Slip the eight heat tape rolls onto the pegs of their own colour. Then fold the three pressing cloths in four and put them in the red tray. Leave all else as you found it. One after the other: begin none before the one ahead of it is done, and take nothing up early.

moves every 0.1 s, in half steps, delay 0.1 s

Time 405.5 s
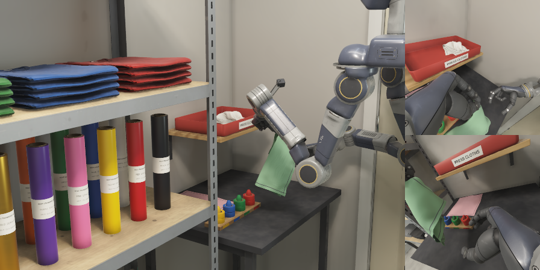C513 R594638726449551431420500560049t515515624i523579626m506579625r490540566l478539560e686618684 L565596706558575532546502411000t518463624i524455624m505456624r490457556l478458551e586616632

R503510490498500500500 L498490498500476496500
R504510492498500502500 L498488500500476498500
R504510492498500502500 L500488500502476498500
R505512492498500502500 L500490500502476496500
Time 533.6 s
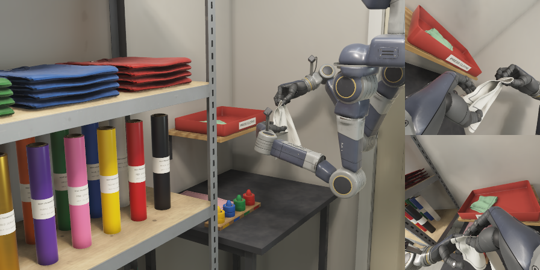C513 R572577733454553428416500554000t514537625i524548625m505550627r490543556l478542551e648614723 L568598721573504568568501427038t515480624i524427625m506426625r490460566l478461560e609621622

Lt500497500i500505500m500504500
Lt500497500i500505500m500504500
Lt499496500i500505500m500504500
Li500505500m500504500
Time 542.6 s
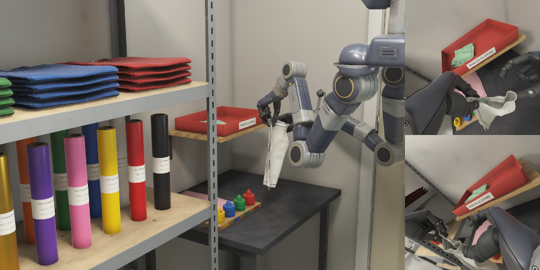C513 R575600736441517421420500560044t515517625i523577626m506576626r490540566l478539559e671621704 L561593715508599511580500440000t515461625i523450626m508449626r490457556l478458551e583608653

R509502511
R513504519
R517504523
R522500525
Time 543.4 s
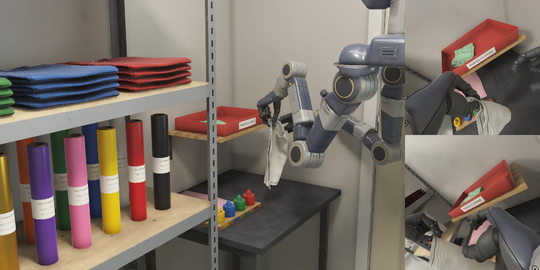C513 R582601745441517421420500560044t515517625i523577626m506576626r490540566l478539560e668621706 L561593715508599511580500440000t515461625i523450626m508449626r490457556l478458551e583608653

R511500511
hold
hold
R502500498
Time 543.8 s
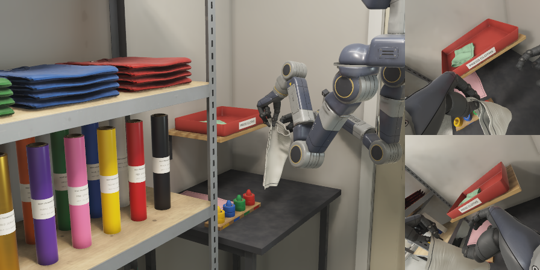C513 R583601747441517421420500560044t515517625i523577626m506576626r490540566l478539560e668621707 L561593715508599511580500440000t515461625i523450626m508449626r490457556l478458551e583608653

hold
hold
hold
hold
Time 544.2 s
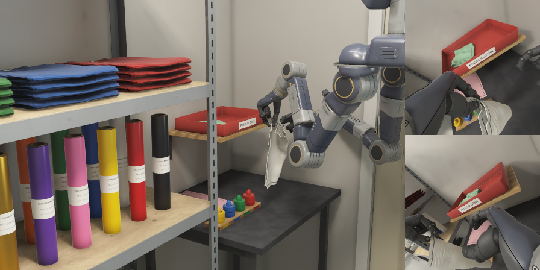C513 R583601747441517421420500560044t515517625i523577626m506576626r490540566l478539560e668621707 L561593715508599511580500440000t515461625i523450626m508449626r490457556l478458551e583608653

hold
hold
hold
hold
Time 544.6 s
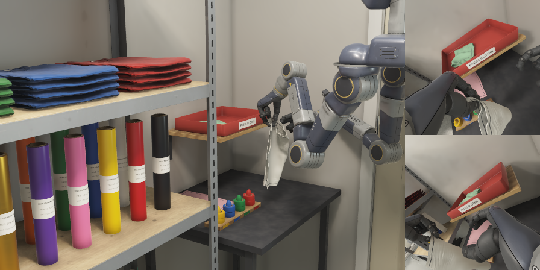C513 R583601747441517421420500560044t515517625i523577626m506576626r490540566l478539560e668621707 L561593715508599511580500440000t515461625i523450626m508449626r490457556l478458551e583608653

hold
hold
hold
hold
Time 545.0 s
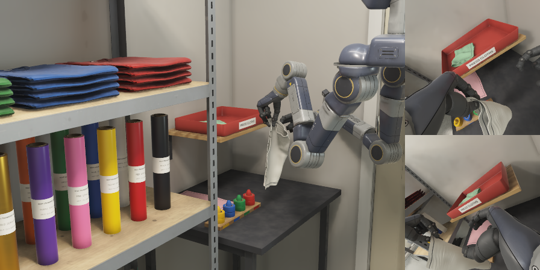C513 R583601747441517421420500560044t515517625i523577626m506576626r490540566l478539560e668621707 L561593715508599511580500440000t515461625i523450626m508449626r490457556l478458551e583608653

hold
hold
hold
hold
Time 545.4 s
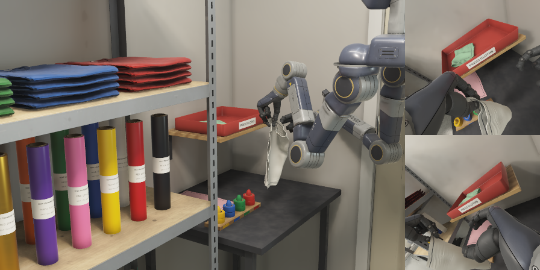C513 R583601747441517421420500560044t515517625i523577626m506576626r490540566l478539560e668621707 L561593715508599511580500440000t515461625i523450626m508449626r490457556l478458551e583608653

hold
hold
hold
hold
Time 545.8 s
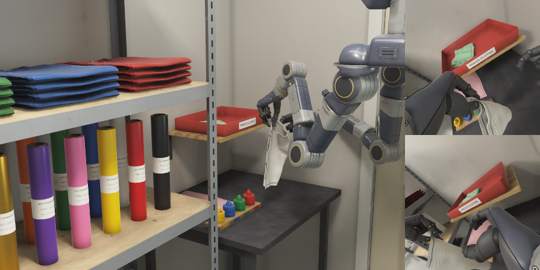C513 R583601747441517421420500560044t515517625i523577626m506576626r490540566l478539560e668621707 L561593715508599511580500440000t515461625i523450626m508449626r490457556l478458551e583608653

hold
hold
hold
R504500496502504500500 L498502502500494500500
R505500492502508498500 L496506508498486500500
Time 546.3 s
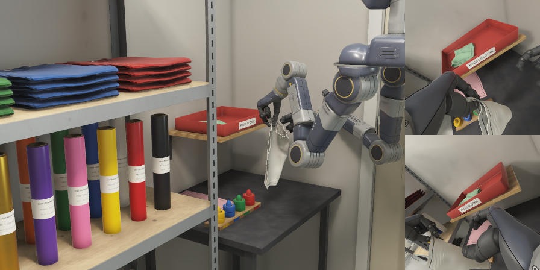C513 R583601747441518421420500560044t515517625i523577626m506576626r490540566l478539560e668621706 L561593715508599511580500440000t515461625i523450626m508449626r490457556l478458551e583608653

R509502489502514498500 L497510514496478502500
R513504489502518498500 L497512516494474502500
R515506489504518496500 L495512518494472500500
R513506489504518496500 L493512518496470500500
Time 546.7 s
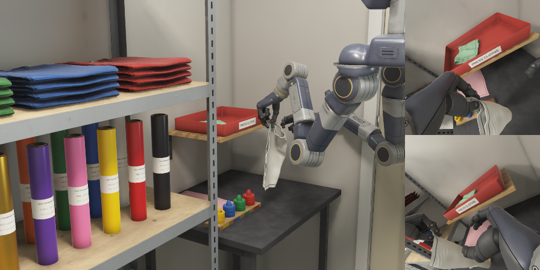C513 R585602746433520429427501569044t515517625i523577626m506576626r490540566l478539560e675621700 L559595719506599509589499455000t515461625i523450626m508449626r490457556l478458551e584606656

R511504489504518496500 L493512520496470502500
R511504487504518496500 L493514520494472502500
R511506487504518496500 L493514518494472500500
R511506487502518496500 L495512518494470500500
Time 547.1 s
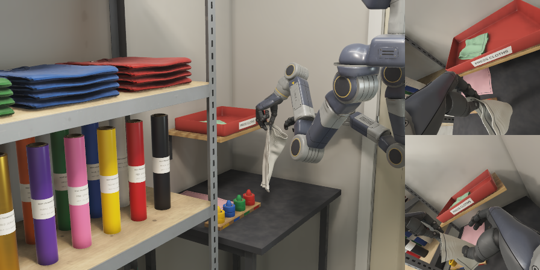C513 R587604744425525439437501578044t515517625i523577626m506576626r490540566l478539560e683620693 L558599724503600506597498475000t515461625i523450626m508449626r490457556l478458551e585603661

R511506487502518496500 L493512518496470502500e524486531
R511506489504520496500 L493512518496472502500e534488532
R513506491504520496500 L495512518496472500500e530484532
R513506489504518496500 L493512518494472500500e522480533
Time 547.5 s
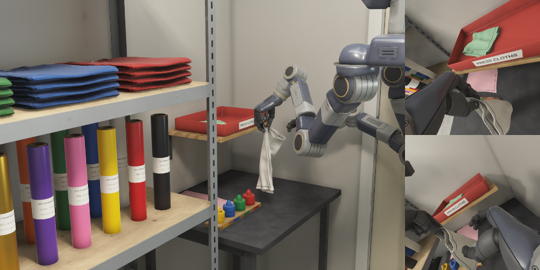C513 R589606743418529451449501586044t515517625i523577626m506576626r490540566l478539560e692617686 L556602728502600502600498497000t515461625i523450626m508449626r490457556l478458551e590600668

R511506487504518496500 L491514519494472502500e516478531
R511506487504518496500 L491514519496472502500e512476529
R509504489502516496500 L491512517496474502500e510474527
R507504490502514498500 L493510514496476502500
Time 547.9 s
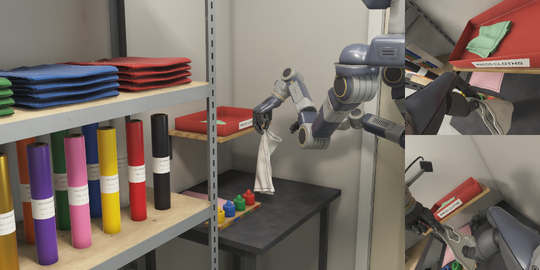C513 R591607741413532463462501592044t515517625i523577626m506576626r490540566l478539560e699613680 L554605732501600499598499519000t515461625i523450626m508449626r490457556l478458551e593595674

R505502492502512498500 L497508512498482500500
R506500494502508498500 L498506508498488500500
hold
L500500498500498500500
